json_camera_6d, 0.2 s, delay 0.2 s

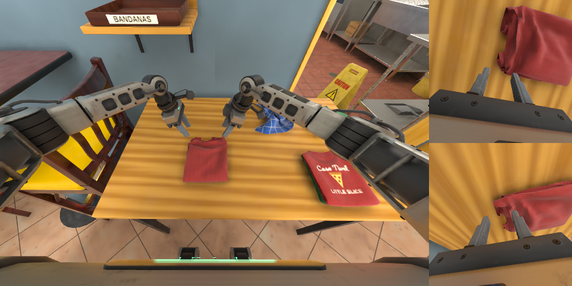R 46 -58 601, -34 57 74, -1 79 -61, 45. L -116 -58 602, 34 58 74, -1 79 -62, 45. Base. Head 0 52. Camera 516, 0 -62 -79
{"right": {"position": [0.046, -0.058, 0.601], "rotation": [0.940, 0.216, 0.263, -0.010, 0.790, -0.613], "gripper": 0.045}, "left": {"position": [-0.116, -0.058, 0.602], "rotation": [0.940, -0.203, -0.274, -0.011, 0.786, -0.618], "gripper": 0.045}, "base": [0.000, 0.000, 0.000], "head": [0.002, 0.906]}

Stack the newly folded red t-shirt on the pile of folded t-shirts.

{"right": {"position": [0.048, -0.037, 0.572], "rotation": [0.940, 0.217, 0.262, -0.011, 0.789, -0.614], "gripper": 0.041}, "left": {"position": [-0.119, -0.037, 0.572], "rotation": [0.940, -0.209, -0.270, -0.002, 0.786, -0.618], "gripper": 0.040}, "base": [0.000, 0.000, 0.000], "head": [0.002, 0.907]}
